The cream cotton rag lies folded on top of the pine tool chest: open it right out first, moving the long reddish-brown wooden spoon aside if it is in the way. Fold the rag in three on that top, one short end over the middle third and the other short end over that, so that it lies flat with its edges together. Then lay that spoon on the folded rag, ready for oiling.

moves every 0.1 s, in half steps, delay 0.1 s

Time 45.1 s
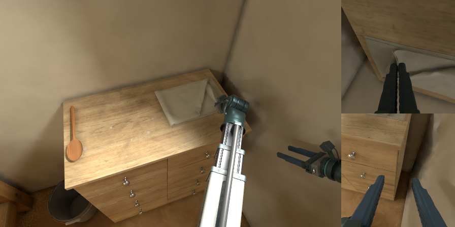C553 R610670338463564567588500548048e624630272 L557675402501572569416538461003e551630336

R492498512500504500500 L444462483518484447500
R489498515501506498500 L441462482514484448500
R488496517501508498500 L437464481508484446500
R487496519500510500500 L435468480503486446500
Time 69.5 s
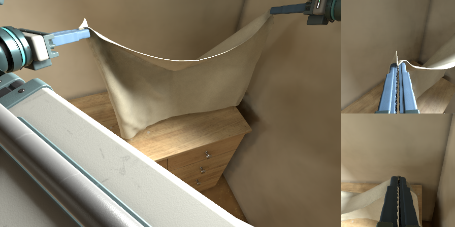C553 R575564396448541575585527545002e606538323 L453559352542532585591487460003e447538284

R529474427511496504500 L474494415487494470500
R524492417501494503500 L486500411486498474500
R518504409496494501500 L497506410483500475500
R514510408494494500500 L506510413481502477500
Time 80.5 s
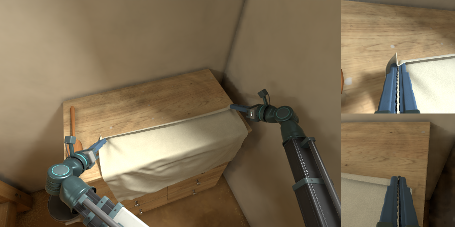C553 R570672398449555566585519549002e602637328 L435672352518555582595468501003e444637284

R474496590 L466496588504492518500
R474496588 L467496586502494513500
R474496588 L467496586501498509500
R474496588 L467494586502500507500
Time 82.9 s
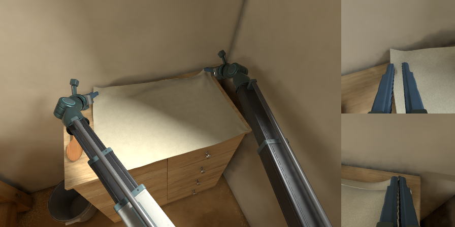C553 R549672461462556574590504543007e576637389 L412673415507556583599487500020e423637343

R501494498500500500536
R499494497 L501494496
hold
hold
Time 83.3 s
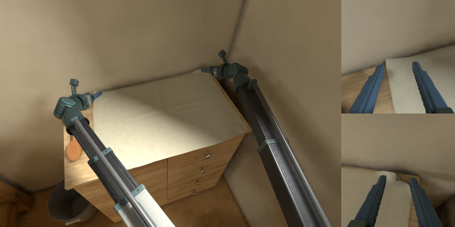C553 R549672461462555574590504543042e576637389 L412673415508556583599487500050e423637343

hold
hold
R501484496506498502500 L501484498506498500500
R501466496515496505500 L501466498516498501500
R511444498524496510500 L494444492526498505500
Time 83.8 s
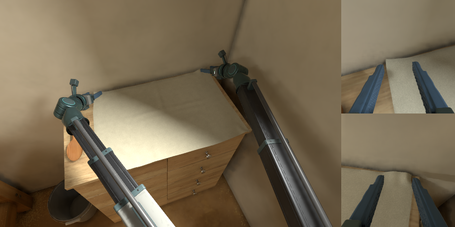C553 R548672461461554575590504543050e576637389 L412672415507554584599486500050e424637343

R525426496531496515500 L483426482535500508500
R542434481528498512500 L479432457531502508500
R557460456518498504500 L480458428518502510500
R557480433509498499500 L496480412507504511500
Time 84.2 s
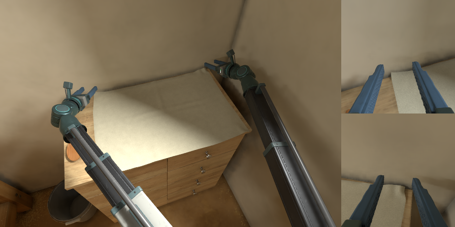C553 R553660460456536582589503546050e584637382 L410660412505536593600491498050e423637334

R543490415 L516490408502504511500
R529494419 L527494420501502509500
R517496436501500498500 L527496439500502506500
R508498463 L519496464
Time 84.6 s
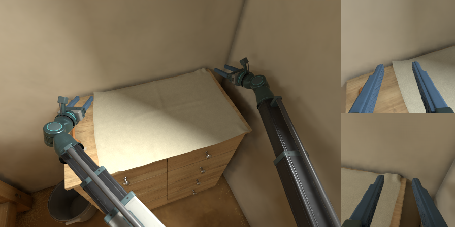C553 R563658444455533583588501547050e593637367 L411658394505533594600499496050e426637317

R503498484 L508496484
R501496496
hold
hold
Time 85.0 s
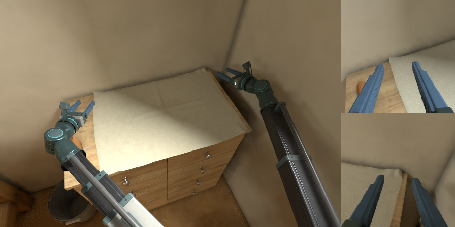C553 R564658440456533583588500547050e593637362 L414658389505533594600500495050e429637312

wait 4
L501494496
R501486498e499488502 L501484496e500488500
R501470498e499474502 L501470496e500474500
R501462496e500466500 L501462498e500466500
R501468496e500474500 L501468498e500474500
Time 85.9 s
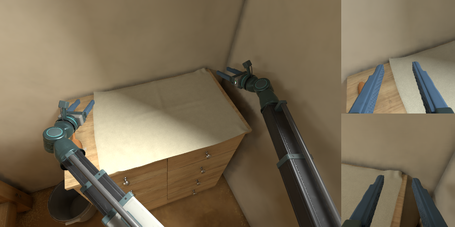C553 R564656440456533583588500547050e593635362 L414656389505533594600500495050e429635312

L501482498
hold
hold
hold
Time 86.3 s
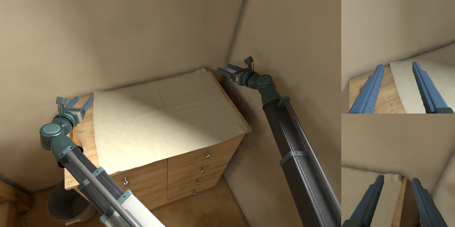C553 R564652440456533583588500547050e593631362 L414653389505533594600500495050e429631312

R502496494 L500494494
R509496480505500491500 L502496482
R520498460509500480500 L510498472
R531504432512500466500 L536504482496500501500
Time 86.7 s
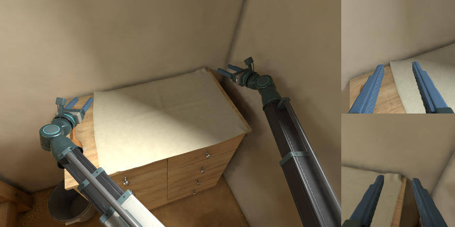C553 R565653439456533583588497547050e593631360 L414653388505533594600500495050e429631311

R539514416511498455500 L562514504491500501500
R539524416507498449500 L581522528487500502500
R535530423502498450500 L588528540483500501500
R529532432497498453500 L589530549483500501500
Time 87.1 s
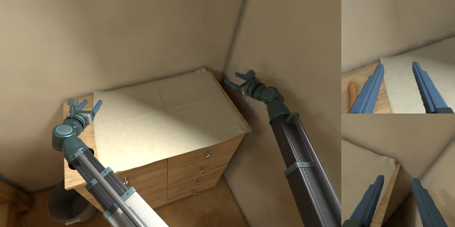C553 R572656423466539586582468547050e594631344 L425656388505539592600500495050e439631312

R526532437495498452500 L588530553483502501500
R521528444495498454500 L587526555485504501500
R519524445494498456500 L587522555487506500503
R520520446496498454500 L591518556489510501500
